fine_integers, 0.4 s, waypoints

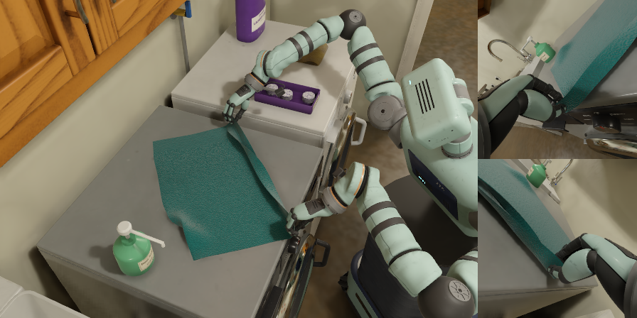R 567 -440 35, 23 4 -97, 96 16 24, 0, tips 14 37 102, 16 49 105, 4 48 103. L 571 -7 31, 20 -3 -98, -97 14 -20, 0, tips 15 -40 102, 19 -51 106, 4 -44 103. Camera 893 501 892, -23 -65 -72, -93 36 -3
56719,-43974,3520,19240,22705,2732,0,1372,3670,10230,1629,4917,10479,371,4765,10337,57063,-664,3080,-19626,22684,-2254,0,1483,-4013,10184,1883,-5131,10551,378,-4394,10267

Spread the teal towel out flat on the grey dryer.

60899,-44044,7637,19009,21874,3735,0,1508,5076,9612,1650,3658,9957,342,4513,10203,61918,-735,8247,-19147,22120,-3424,44,1541,-5218,9540,1704,-3561,9935,405,-4350,10203
